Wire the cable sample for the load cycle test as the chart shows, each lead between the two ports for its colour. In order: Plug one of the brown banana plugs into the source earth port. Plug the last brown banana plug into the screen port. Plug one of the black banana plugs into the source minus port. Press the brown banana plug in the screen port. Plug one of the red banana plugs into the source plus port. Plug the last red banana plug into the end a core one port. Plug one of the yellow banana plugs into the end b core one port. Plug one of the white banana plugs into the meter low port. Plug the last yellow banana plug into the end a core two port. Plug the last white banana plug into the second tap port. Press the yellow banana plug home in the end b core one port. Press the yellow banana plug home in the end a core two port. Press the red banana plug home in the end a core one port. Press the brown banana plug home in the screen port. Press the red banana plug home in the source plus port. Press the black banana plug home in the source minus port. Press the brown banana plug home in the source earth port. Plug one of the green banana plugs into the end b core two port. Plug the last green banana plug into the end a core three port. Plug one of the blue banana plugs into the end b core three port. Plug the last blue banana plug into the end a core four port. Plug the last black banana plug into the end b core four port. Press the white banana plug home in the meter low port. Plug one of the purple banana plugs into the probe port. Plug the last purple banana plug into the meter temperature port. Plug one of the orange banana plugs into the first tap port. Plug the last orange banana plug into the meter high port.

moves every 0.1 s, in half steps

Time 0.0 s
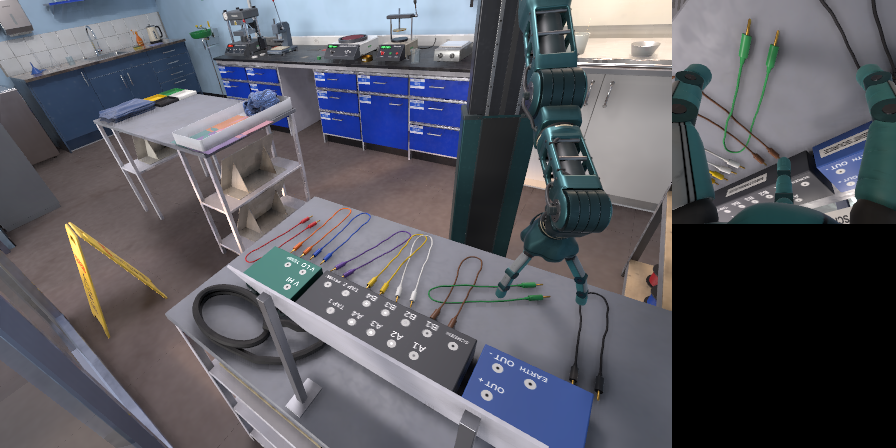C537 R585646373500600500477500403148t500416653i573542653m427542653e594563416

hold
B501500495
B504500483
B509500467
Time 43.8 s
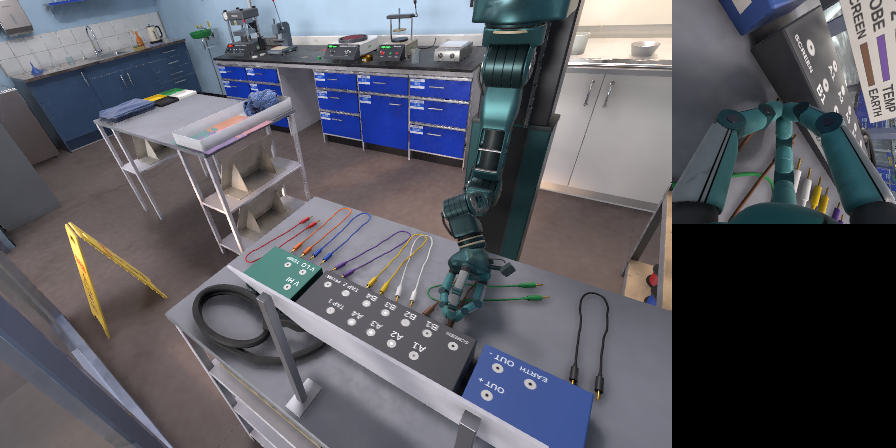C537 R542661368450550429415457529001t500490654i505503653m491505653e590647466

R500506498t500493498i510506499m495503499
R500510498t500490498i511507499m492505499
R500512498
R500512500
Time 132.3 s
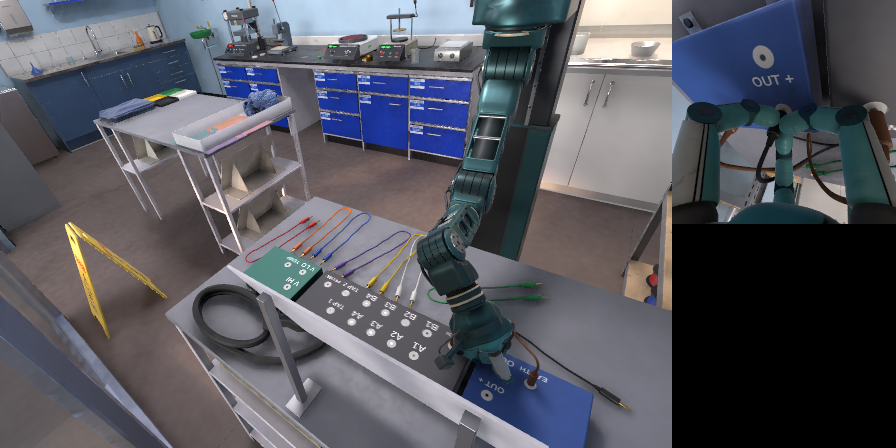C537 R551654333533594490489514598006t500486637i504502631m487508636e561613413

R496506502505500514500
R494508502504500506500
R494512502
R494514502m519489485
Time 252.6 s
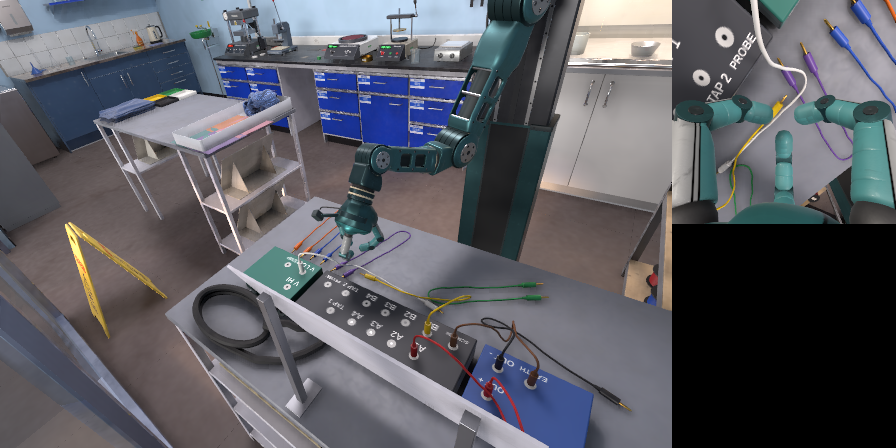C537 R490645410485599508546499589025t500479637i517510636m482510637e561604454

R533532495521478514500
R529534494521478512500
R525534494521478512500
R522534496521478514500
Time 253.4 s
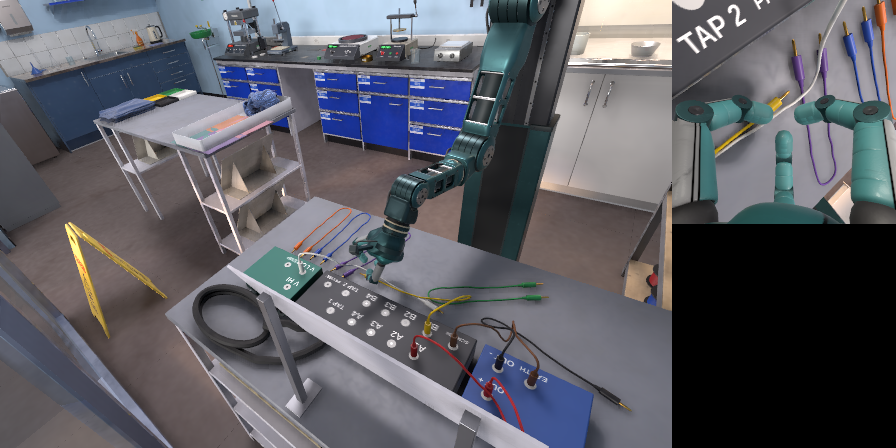C537 R499660409460587529517476596025t500479637i517510636m482510637e573608453

R502516500506492504500
R500508500
R500502498500500500500
hold
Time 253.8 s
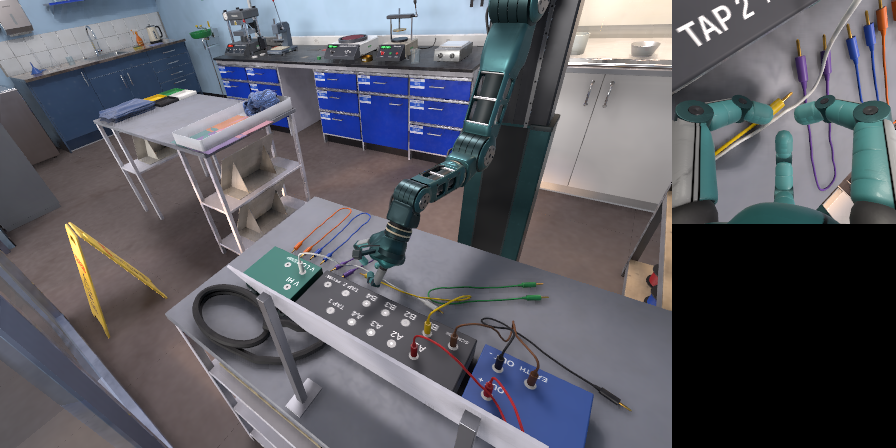C537 R499662409458586530515474595025t500479637i517510636m482510637e574608453

hold
R494510498491494507500
R492520493481490513500
R494522494479492512500
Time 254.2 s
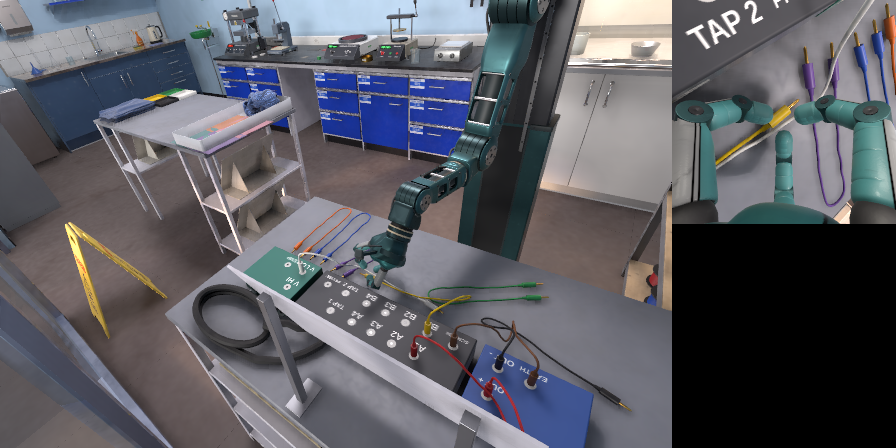C537 R497664407452585520512483598025t500479637i517510636m482510637e576609456

R494518496483498511500
R498516500494500506500
R502512502502500500500
R504510504508500495500
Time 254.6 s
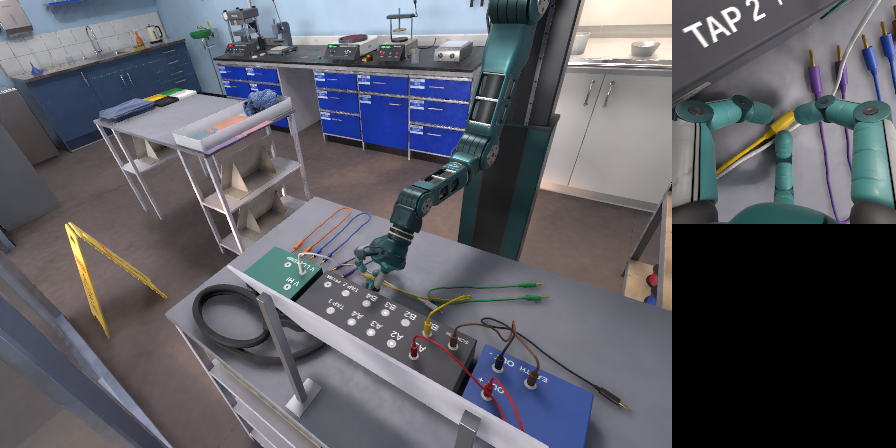C537 R497667407450585518512487598024t500479637i517510636m483510636e578610458

R506512506513500491500
R506512506513500491500
R504508504511500493500
R502506502508500495500
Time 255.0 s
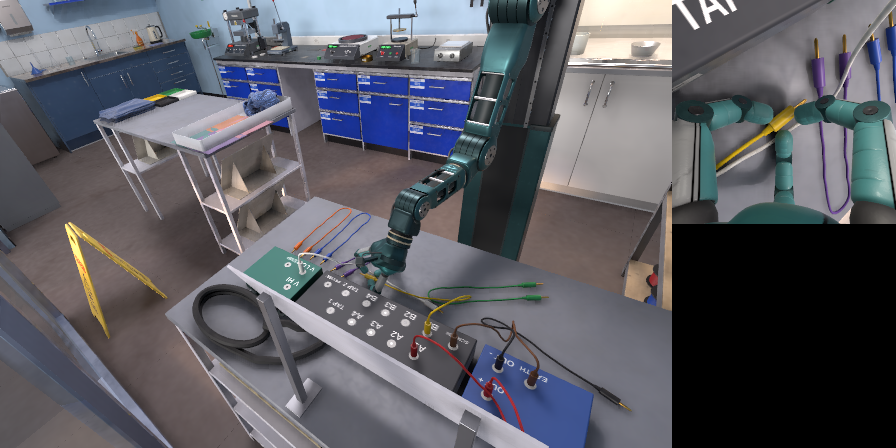C537 R498669408454586524511479597024t500479637i517510636m483510636e575609456

R500506502506500496500
hold
Rm498501502
hold
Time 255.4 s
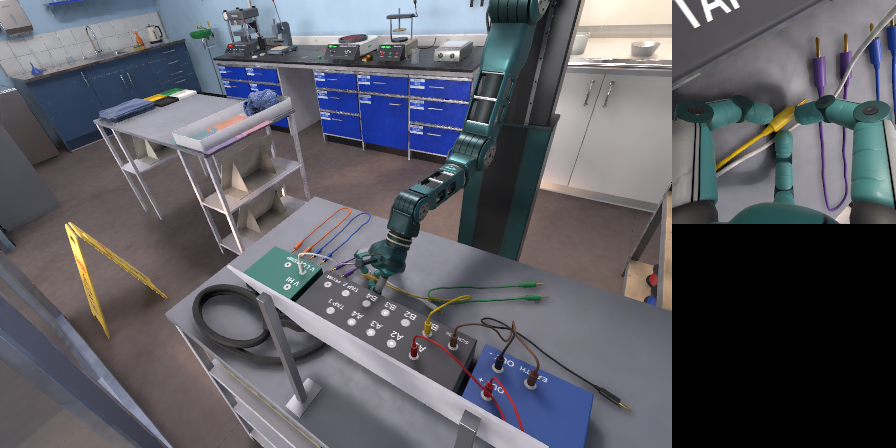C537 R498669409456586526511476596023t500479637i517510636m484509635e574608454

Rm497502503
Rt500503500i498499500m500500502
R500504502504500496500t500506500i496498500m503498502
R500506502508500495500i496498500m503498501
Rt500505500i496497500m503498501
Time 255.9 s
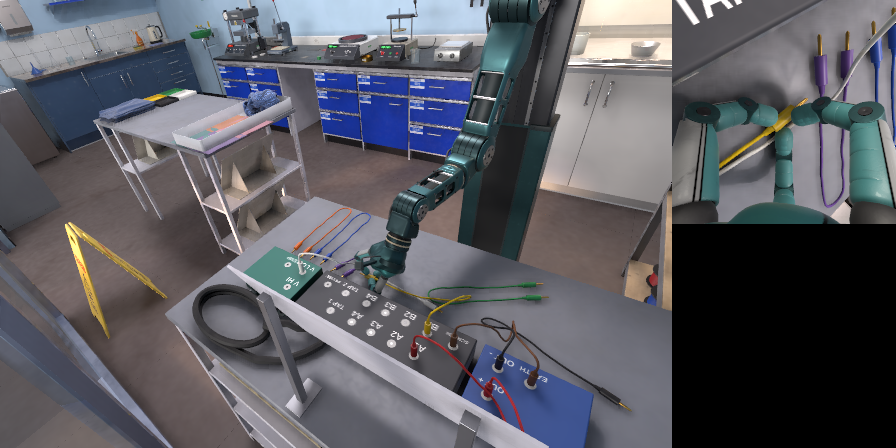C537 R498670409458586530510472595015t500484637i514508636m487508636e573608453

Rt500500499i499500500m500500501
Rt500502498i497498498m503498499
Rt500503498i496498497m505497498
hold
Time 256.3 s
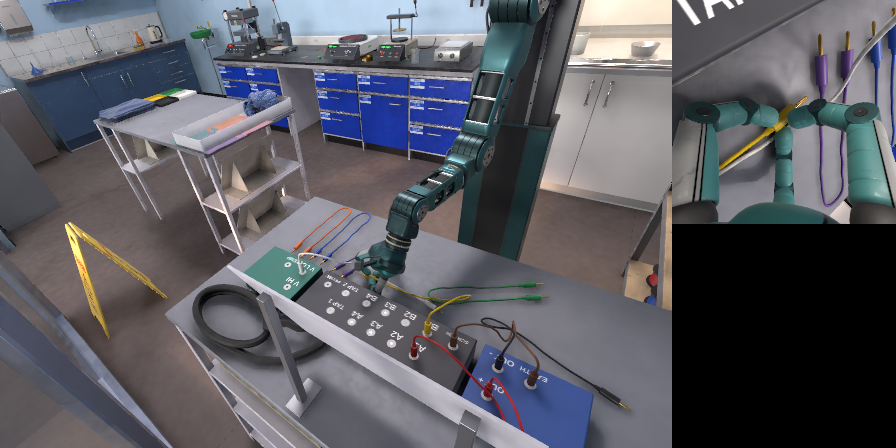C537 R499670409458586530510472595011t500485636i511506634m488507636e573608453

hold
Rt500504498
hold
R498502500
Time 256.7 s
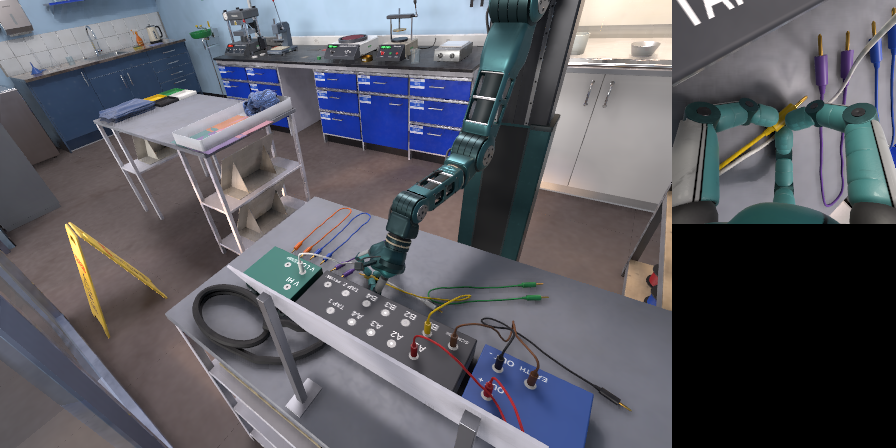C537 R499670409458586530510472595010t500485637i509505634m488507636e573608453

R498496500
R498488500
R498484500
R500480500t500503498i501500501m503498498
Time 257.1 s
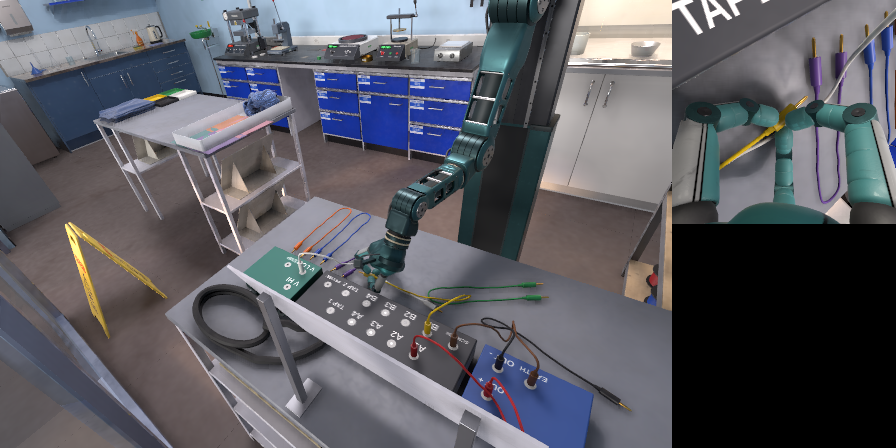C537 R498667409458586530510472595010t500485637i509505634m488507637e573608453

R500478502
R500478500
R500478500
R500480500
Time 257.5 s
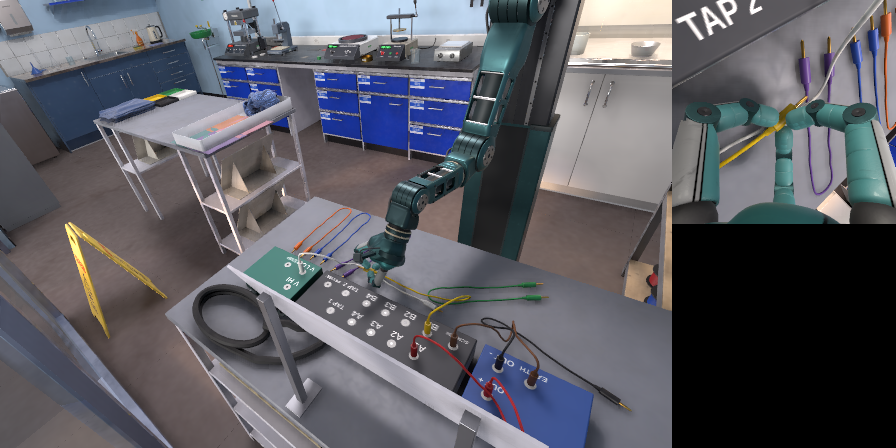C537 R498662409458586529510472596010t500485637i510506634m488507637e573608453

R500488500
R500496500
hold
hold
R503488490496502496500
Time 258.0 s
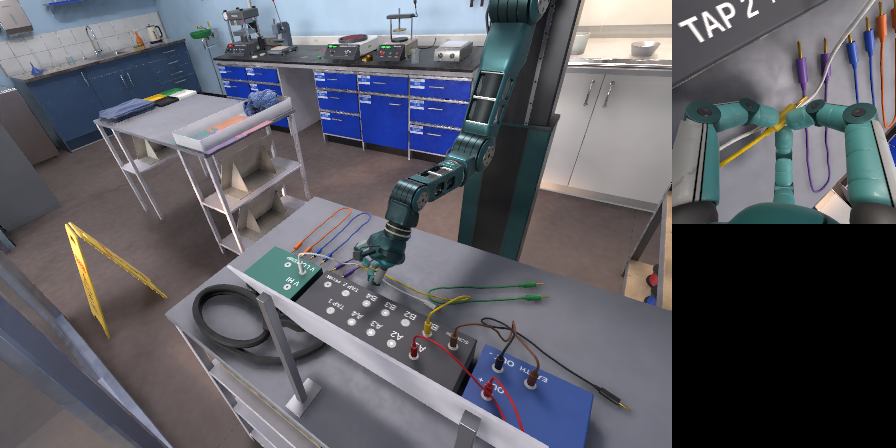C537 R498662409458586530510472595010t500485637i510506634m488507637e573608453

R506478480491504491500
R506470468485508487500
R509468463479510482500
R508466454476512478500
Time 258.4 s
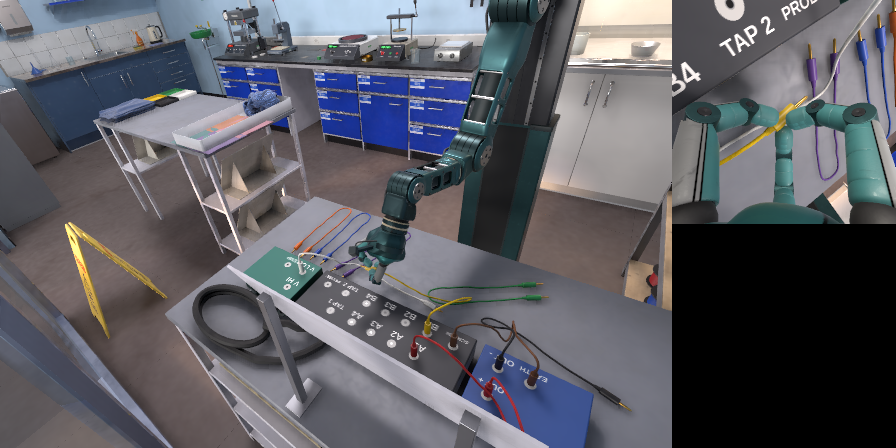C537 R500657404465591524513479597010t500485637i510506634m488507637e570606451

R508470448474514476500
R506472444474514476500
R504476444474512478500
R505478442474512478500
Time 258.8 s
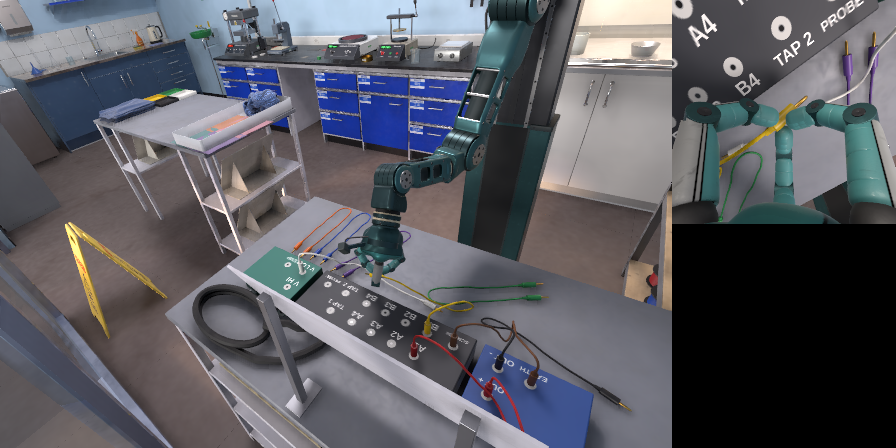C537 R502650390485599506521498598010t500485637i510506634m488507637e564602447

R504480444474514478500
R504482446474514476500
R502486446474512476500
R502488448474512478500
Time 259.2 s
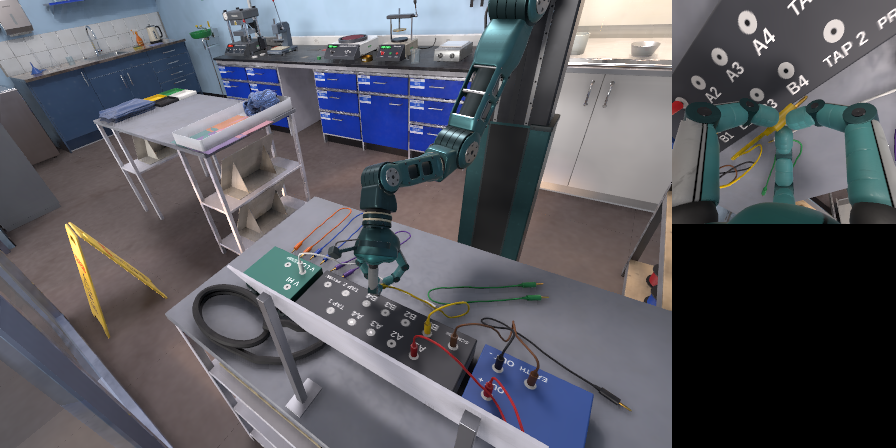C537 R503646378502599487531512594010t500485637i510506634m488507637e558598443

R504492450474514478500
R504494452474514478500
R504494452473512480500
R506496452473512480500i499499499m504498497
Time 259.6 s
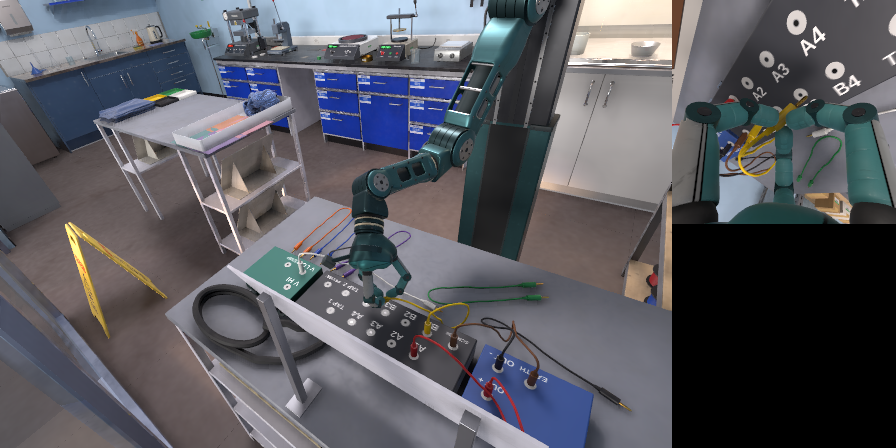C537 R504645366516593467543523587010t500485637i510506634m488507637e554595442

R506500452474512478500i499500500m504498498
R506502454474512478500
R505502458474514478500
R505506462474514478500m504498497
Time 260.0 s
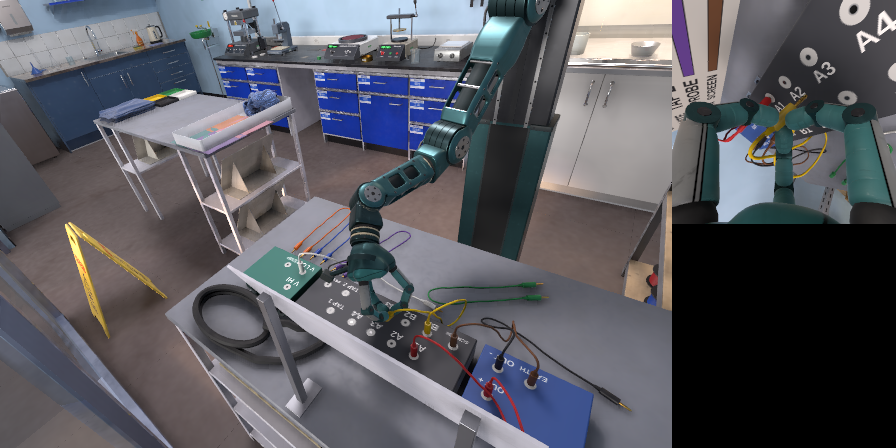C537 R505645357525583451554530579010t500485637i509505634m488507637e552593440

R503510464475512480500
R504516468485508489500
R506518472
R505512482
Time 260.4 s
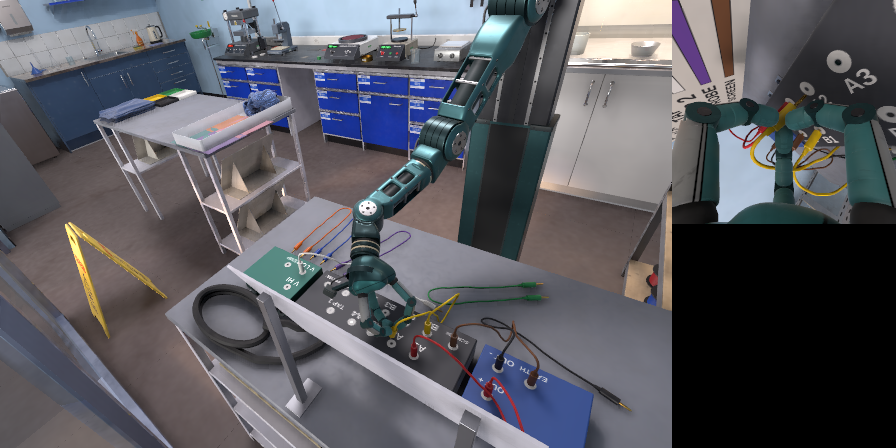C537 R507647349530572438563534570010t500485637i509505634m488507637e548588436

R503504492500500500500
hold
hold
R498504502502506496500
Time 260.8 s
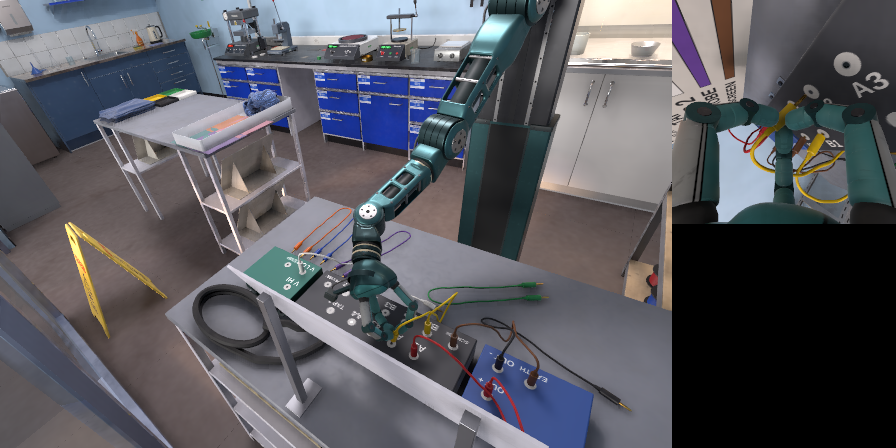C537 R507648348530572438563534570010t500485637i509505634m488507637e548586435

R496508502503510492500
R498508500502506494500
R500506500
R500506500
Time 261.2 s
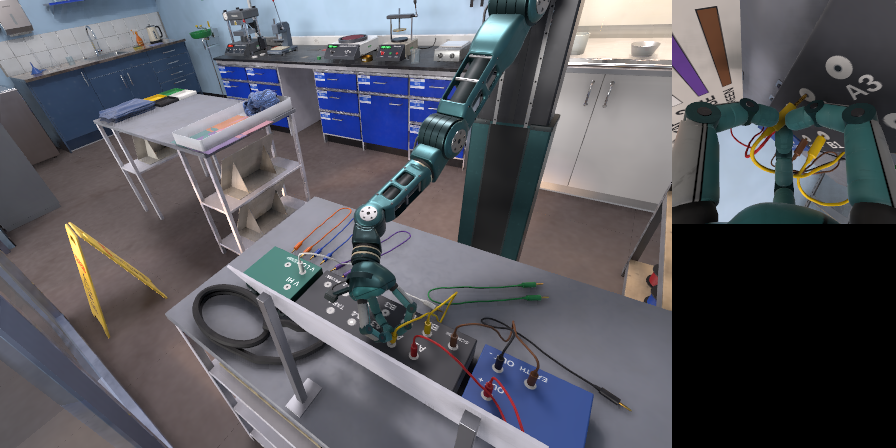C537 R506649348530572437567531568010t500485637i509505634m488507637e547586434

R500506502
R498502506504500500500
R495502508508500503500
R495502508512500505500m503498498
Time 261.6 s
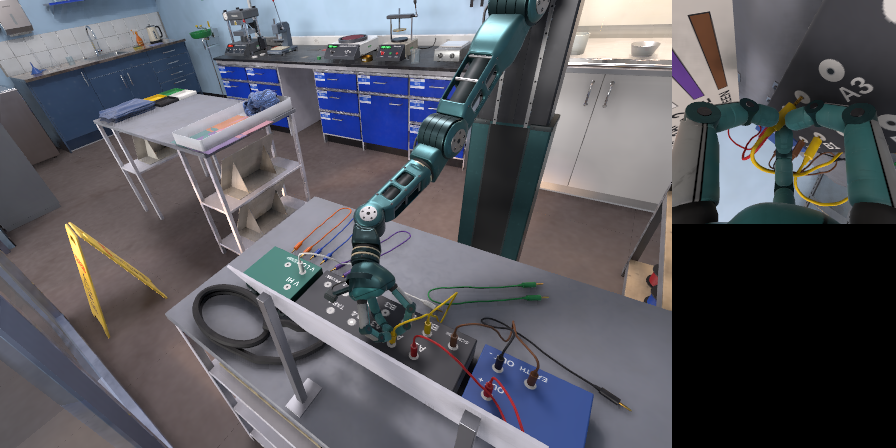C537 R506650349530574439567529568010t500485637i509505634m488507636e547586434

R497502508513502507500i501500500
R497504508517502507500
R498502506519502508500m503498498
R498500502519502508500
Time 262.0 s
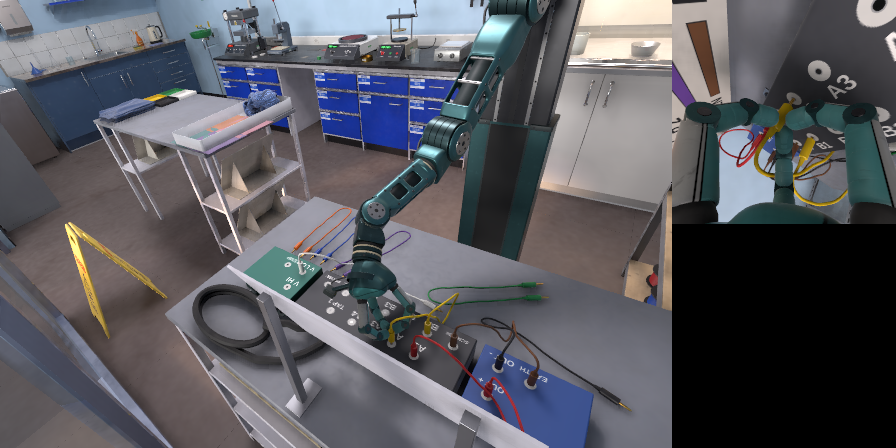C537 R505651351525582449566524571010t500485637i510506634m488507637e550588434

R500500500519502508500
R500500500519500510500
R500498500517502509500
R498500502512502505500
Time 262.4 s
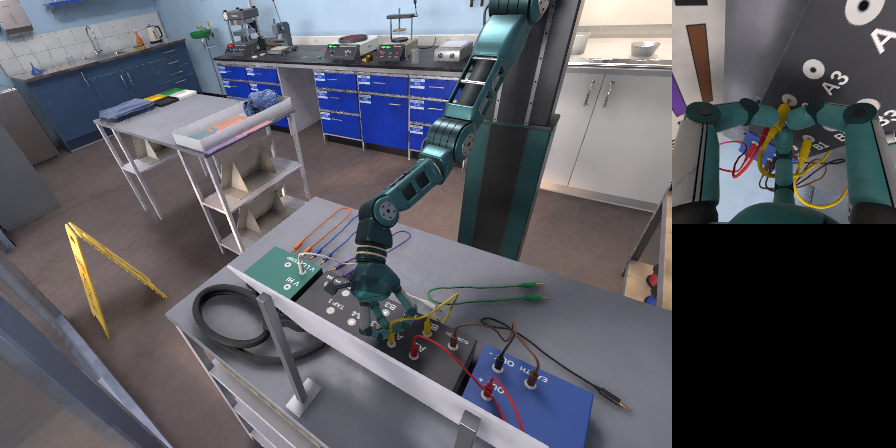C537 R505651351519590460566519573010t500485637i510506634m487507637e552588432

R500500500
hold
hold
Rt500505498i498499499m506497497
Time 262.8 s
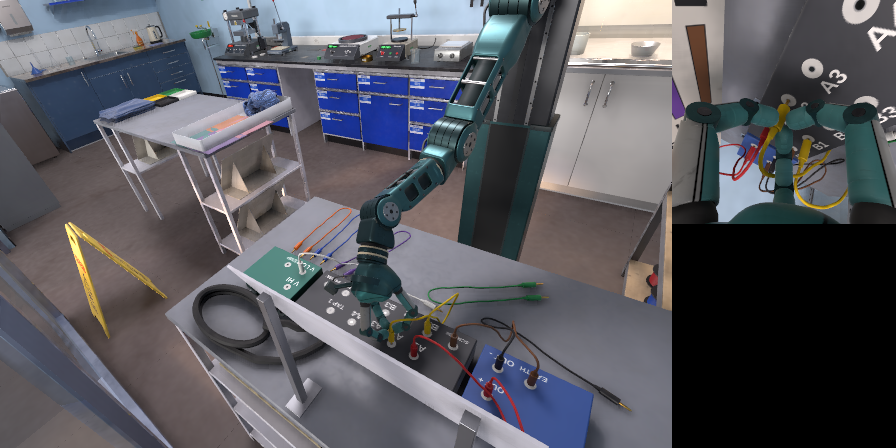C537 R505651351518591462566517573010t500485637i510506634m487507637e552588431

Rt500506497i496498498m508496495
R500504500t500506496
R500508500i497498498
R500510502t500507496i498499499m509495494
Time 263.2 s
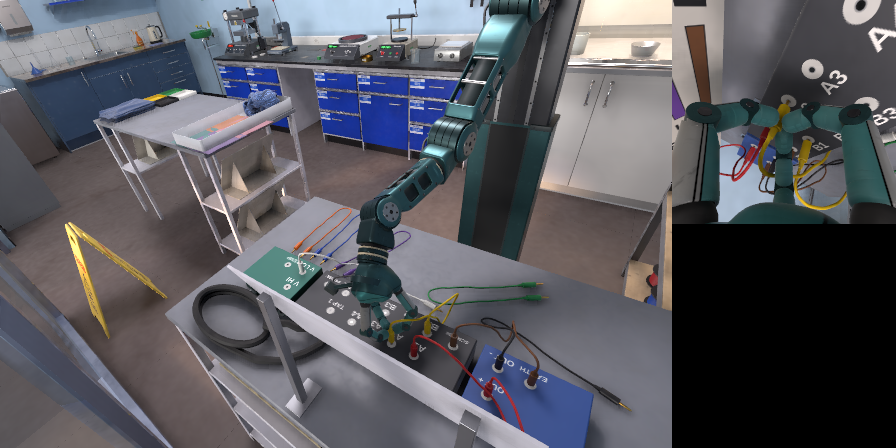C537 R505651351518591462566518573007t500485637i506503632m487507637e552587431

R500512502t500508495i497498498m510494493
R500512500t500509495i497498498m511494492
R500512500t500510494i497498497m512493491
R500514500i497498498m513493491
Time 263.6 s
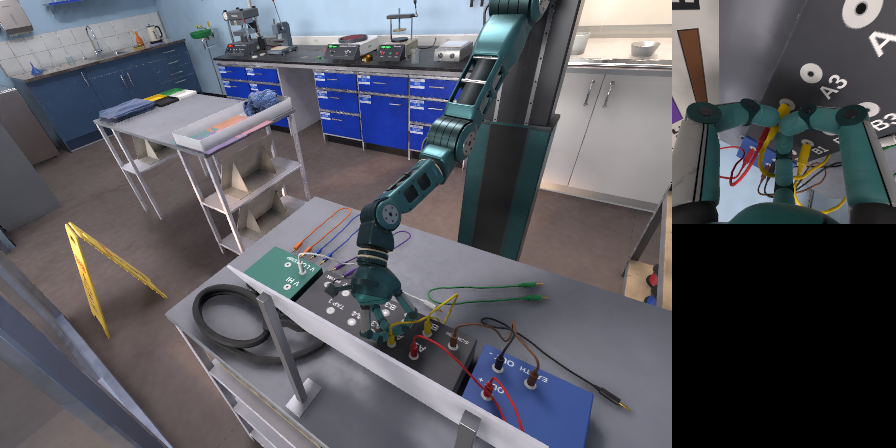C537 R505652351518590461566518573005t500486637i503502630m487507637e551587431

R502516502t500511493m514492490
R502516502t500510494m513492491
Ri498499500
Rm512493492
R502514502
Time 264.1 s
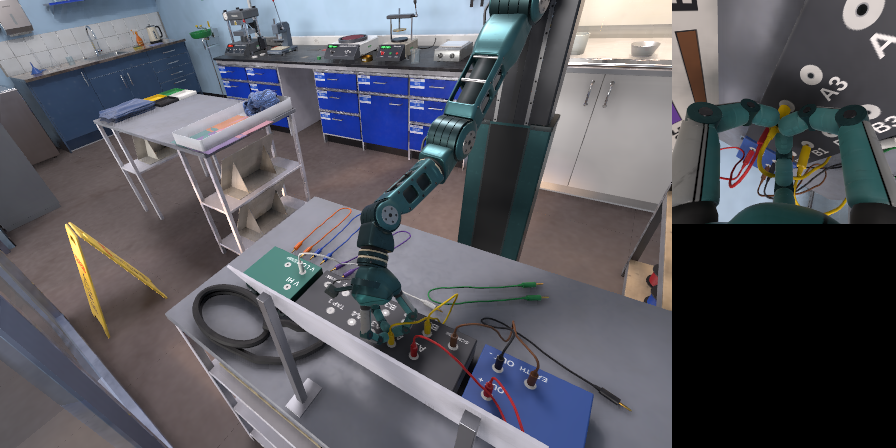C537 R505653351518590461566518573005t500486637i503502630m487507637e551586431

Rt500509494i499499500
R502512502i499500501m511493493
R500508500t500509495
R500502500
R500498500
R500496500
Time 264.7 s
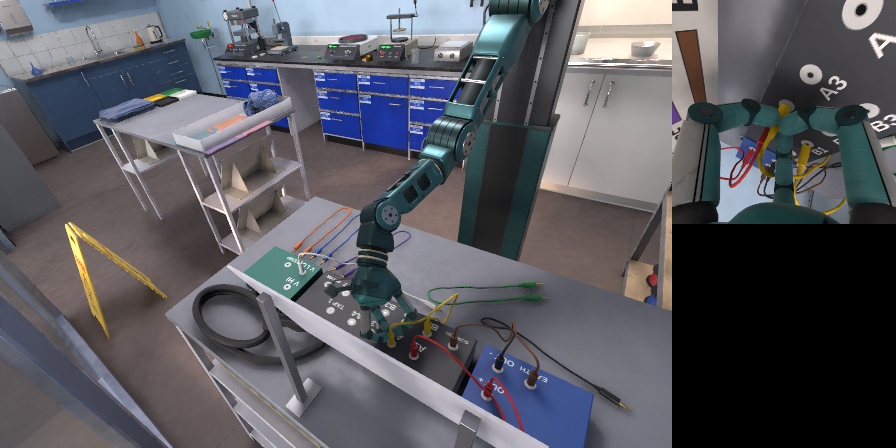C537 R505653351518591462566518573005t500486638i503502631m487507638e551587431

Rt500508495i500500501m510494493
Rt500506496i502501502m508496495
Ri503502503
Rt500506497m507496496
Rt500504497i503502502m506497496
Rt500500498i506503502m501499498
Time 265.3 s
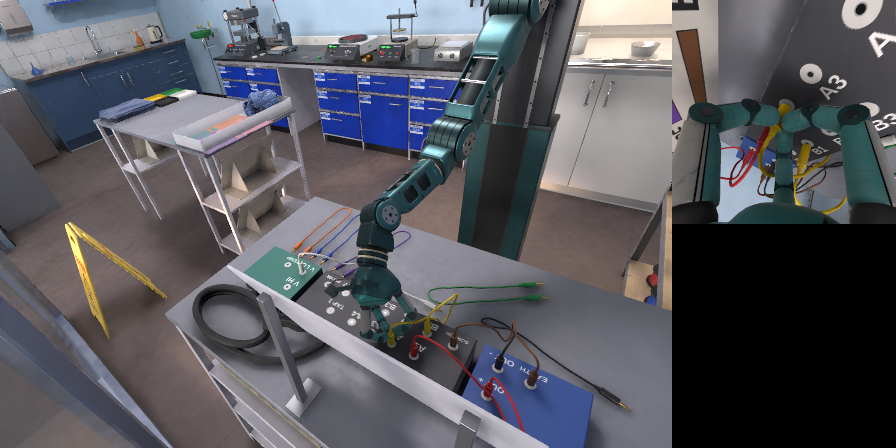C537 R505652351518591462566517573007t500486638i506504634m487507638e551587431

R498498500t500495499i510506502m497502498
R498494502t500494499i510506501m495503498
R498492502t500494499i507504501m495503499
R500498502m496503500
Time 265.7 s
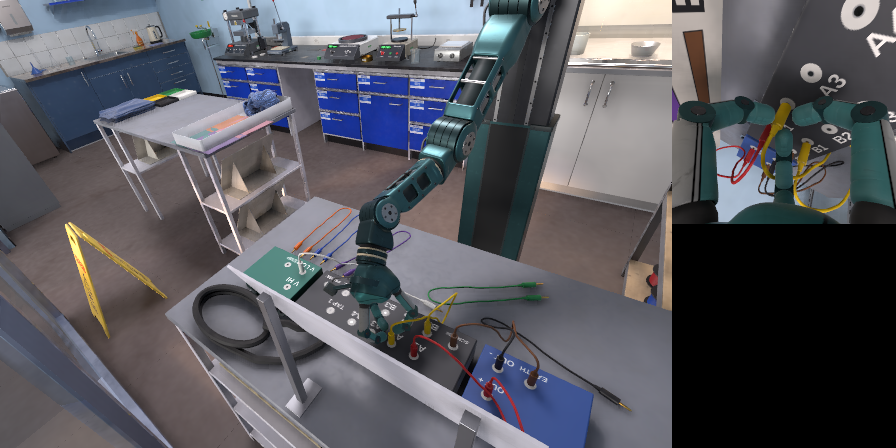C537 R504651351518591462566518573020t500481637i516509636m484509636e551587431

Rt500499500
Rm498501500
hold
R500496502498500504500
R498488504491500509500
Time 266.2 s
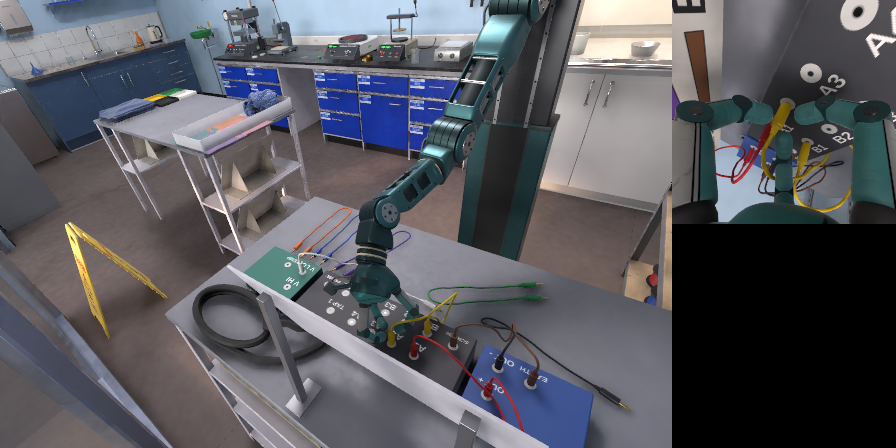C537 R504651351518591462566518573025t500479637i518510636m481511636e552588432

R495478514487502515500
R492464527482502521500m501500500
R494464530486494523500
R498476524496482524500m501499500
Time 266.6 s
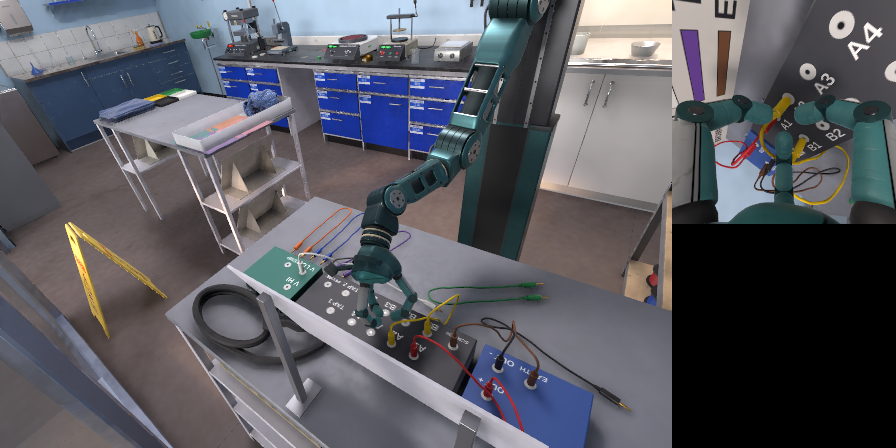C537 R503646355506588453563533570025t500479637i518510636m481511636e559597440

R499486516504474524500
R497492514506472525500
R499494514506472525500
R501494516504474524500
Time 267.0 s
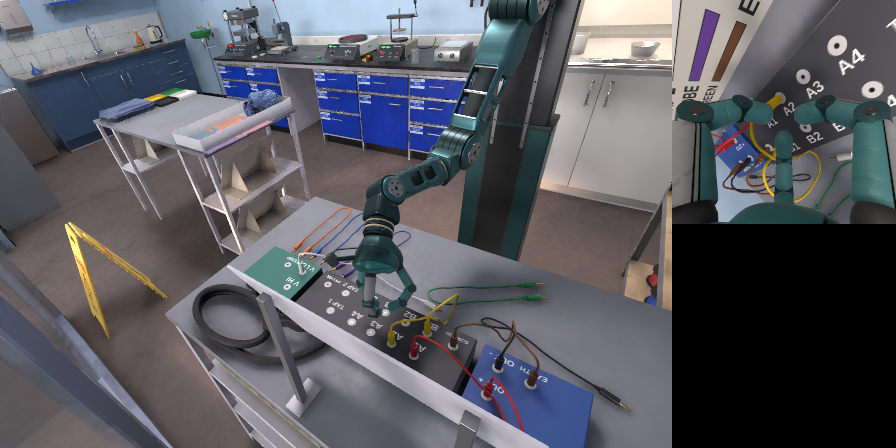C537 R502642359498590456539542582025t500479637i518510636m482510636e560599443

R501492516504474524500
R501494516504472526500
R503494514504472526500
R503496514504474524500
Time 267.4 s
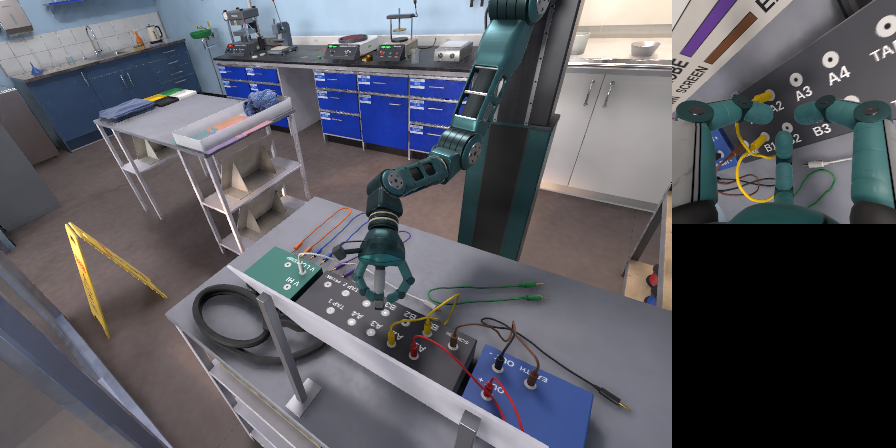C537 R502641363489590457513544589025t500479637i518510636m482510636e561601445

R503496514504474524500
R503498514504474526500
R505498514504474526500
R505496514504474526500
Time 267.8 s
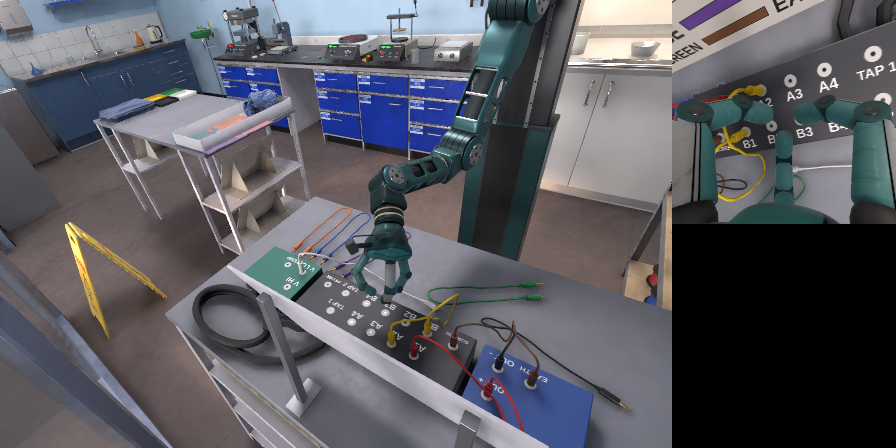C537 R503640366479588457487541590025t500479637i518510636m482510636e563603448

R505498514504474526500
R505500514504474526500
R505500512504474524500
R507500513506474525500
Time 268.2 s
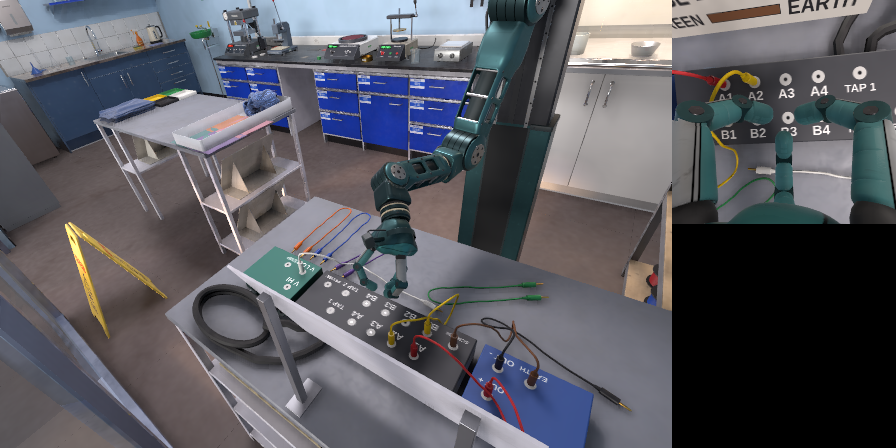C537 R503640368472585455465535587025t500479637i518510636m482510636e565604450

R507500513506474527500
R507500513506474527500
R507502513506474525500
R507502513506474525500
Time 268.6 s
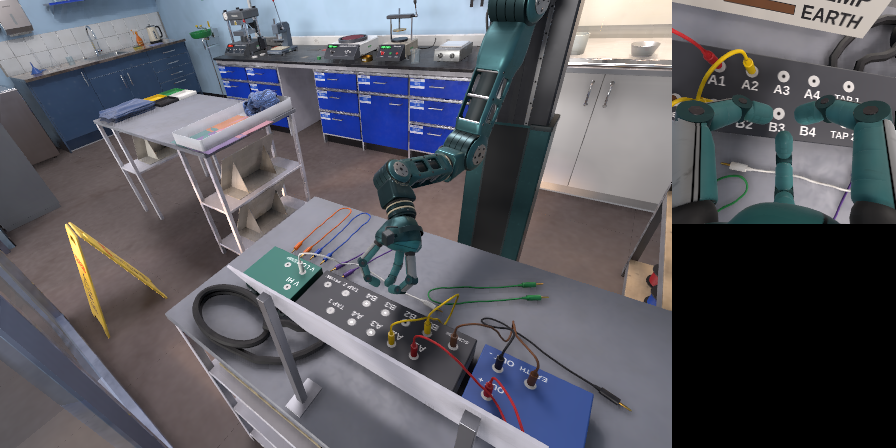C537 R505639371464580452443522579025t500479637i518510636m482510636e567606452

R507502513506474525500
R507502511506474525500
R509504511506474525500
R509504513506474525500
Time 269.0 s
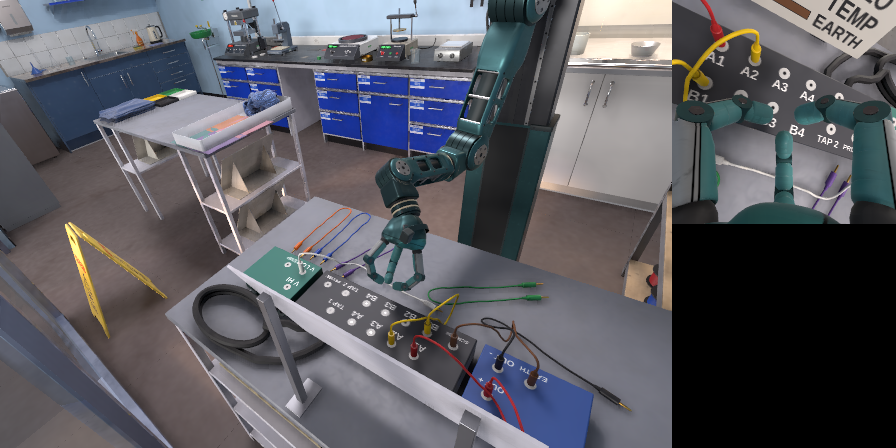C537 R506640373460576448426506567025t500479637i518510636m482510636e569607454

R509504513508472525500
R511506511508472523500
R511506511508472523500
R511506511508472523500
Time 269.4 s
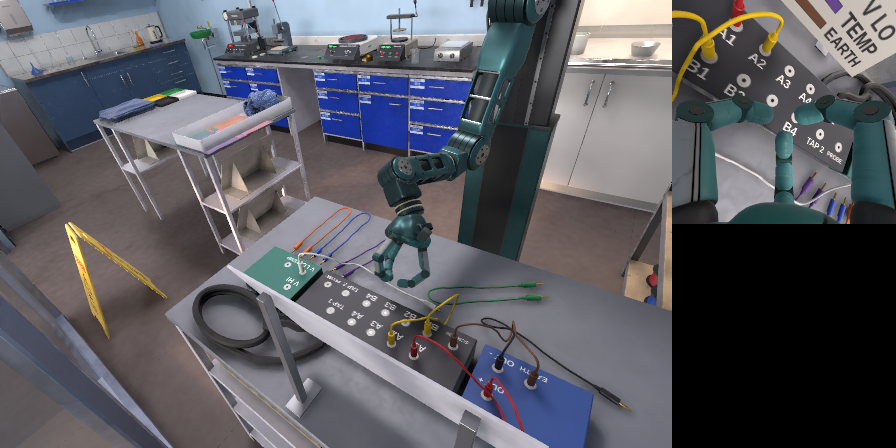C537 R509641376457570443413486547025t500479637i518510636m482510636e571608456

R509506511508472523500
R509508511506472523500
R511508511506470523500
R511508511508470521500
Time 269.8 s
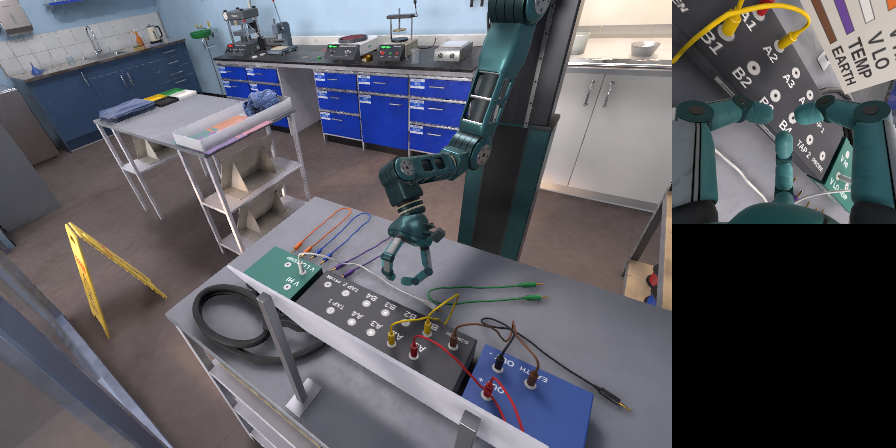C537 R511642378458566437409468527025t500479637i518510636m482510636e572608457

R511508511508472521500
R511508509508472521500
R513510509510470521500
R513510509510470521500
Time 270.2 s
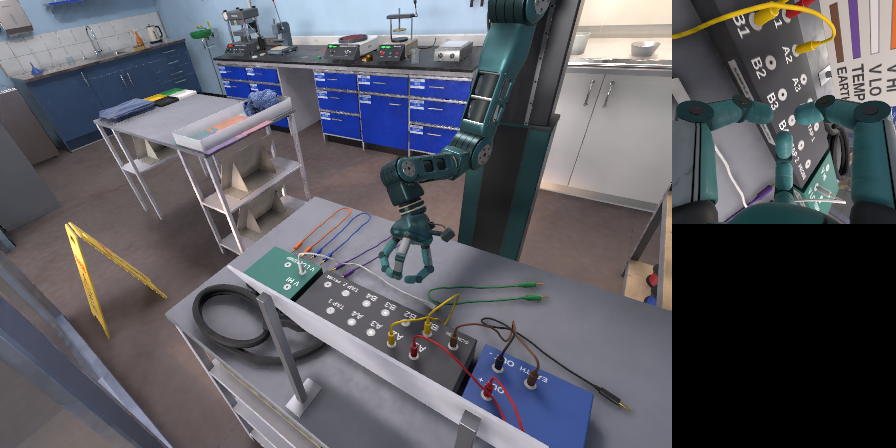C537 R514644380463564433412453504025t500479637i518510636m482510636e573609458

R511510509509470519500
R511512507509468517500
R511512507511468517500
R513512507511468515500
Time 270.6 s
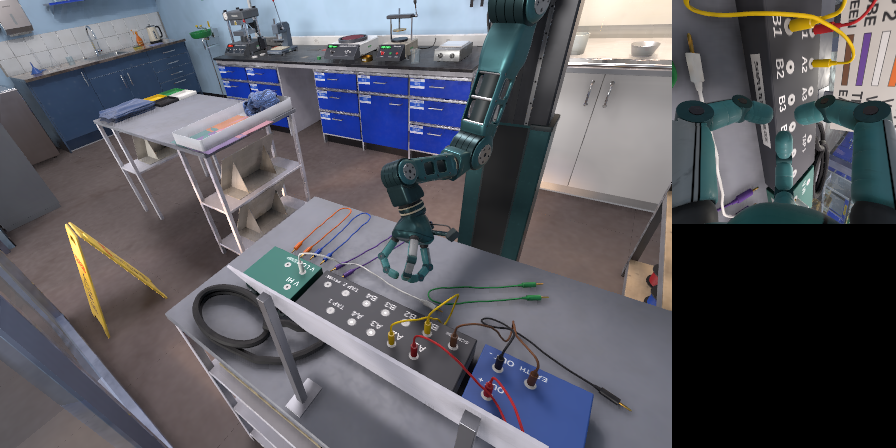C537 R517647382470564430421442480025t500479637i518510636m482510636e573609458

R514514505511468515500
R514514505511468513500
R514514505511468513500
R514516505513466511500
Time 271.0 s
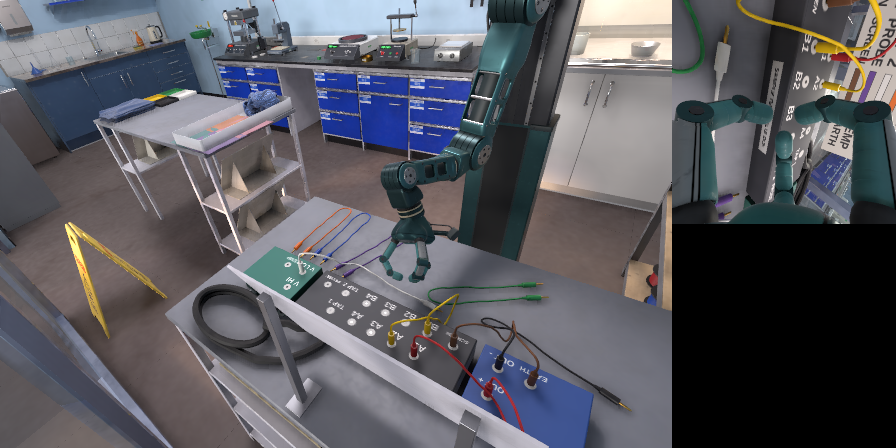C537 R520650383481567429435437458025t500479637i518510636m482510636e572608456

R514518503513466509500
R514518503514466505500
R514518503514466503500
R516518501514466503500
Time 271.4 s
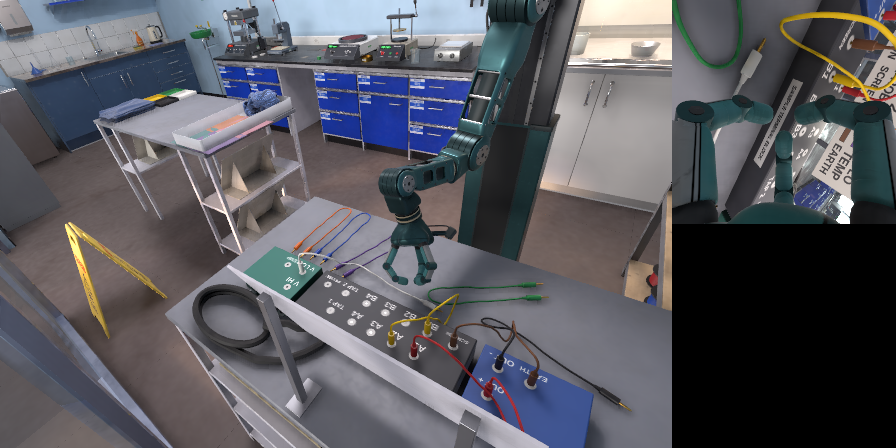C537 R524654384496574433452439437025t500479637i518510636m482510636e569606453

R514518499514466499500
R514518499516466495500
R514520497519470491500
R516526497521478486500
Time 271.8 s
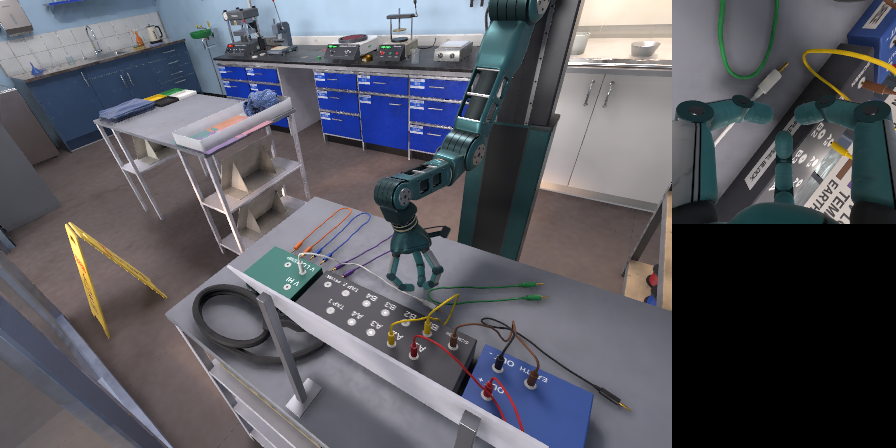C537 R527658384514581443468449420025t500479637i518510636m482510636e564602446

R514524497521486484500
R510516499517492485500
R506508498511498491500
R502502500
